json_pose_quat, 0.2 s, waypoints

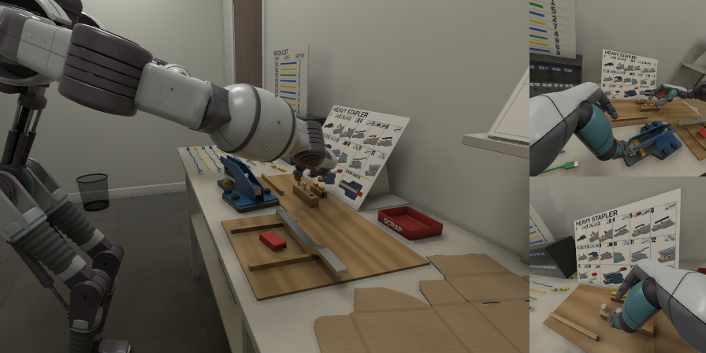R 800 -197 87, -22 68 -70, 95 30 0, 18, tips 21 31 153, 23 84 155, 8 55 93. L 545 82 191, 11 -69 -71, -99 -16 0, 34, tips 21 -20 153, 21 -95 154, 9 -55 93. Camera 534 -1143 385, 14 95 -30, 99 -14 0
{"right": {"position": [0.800, -0.197, 0.087], "rotation": [0.313, -0.544, -0.744, -0.227], "gripper": 0.018, "thumb": [0.021, 0.031, 0.153], "index": [0.023, 0.084, 0.155], "middle": [0.008, 0.055, 0.093]}, "left": {"position": [0.545, 0.082, 0.191], "rotation": [0.246, 0.706, -0.598, 0.289], "gripper": 0.034, "thumb": [0.021, -0.020, 0.153], "index": [0.021, -0.095, 0.154], "middle": [0.009, -0.055, 0.093]}}

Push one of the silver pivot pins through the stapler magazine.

{"right": {"position": [0.800, -0.196, 0.081], "rotation": [0.310, -0.541, -0.749, -0.226], "gripper": 0.017, "thumb": [0.021, 0.032, 0.153], "index": [0.023, 0.083, 0.155], "middle": [0.009, 0.054, 0.093]}, "left": {"position": [0.546, 0.083, 0.191], "gripper": 0.035, "index": [0.021, -0.096, 0.154]}}
